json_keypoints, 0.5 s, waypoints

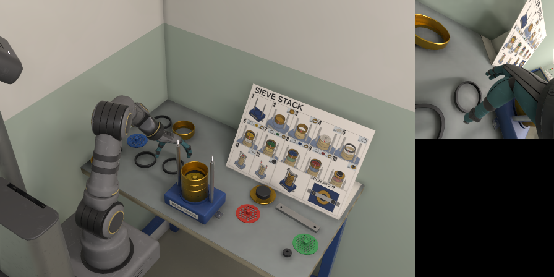R 468 75 57, 0 0 -100, 64 -77 0, 81, tips 13 -14 102, 18 93 102, 3 93 103. Base. Camera -506 -713 1207, 63 42 -65, 56 -83 1
{"arm": {"points": [467.7, 75.5, 177.4, 435.5, 113.8, 57.3, 500.0, 36.6, 57.5], "thumb": [12.5, -13.9, 101.6], "index": [18.0, 93.0, 102.2], "middle": [3.1, 93.1, 103.4]}, "base": [0.0, 0.0, 0.000]}

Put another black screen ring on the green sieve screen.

{"arm": {"points": [468.9, 76.0, 130.4, 436.6, 114.3, 10.3, 501.2, 37.1, 10.5], "thumb": [12.4, -13.9, 101.6], "index": [17.9, 93.1, 102.5], "middle": [3.2, 93.1, 103.8]}, "base": [0.3, 0.2, 0.000]}
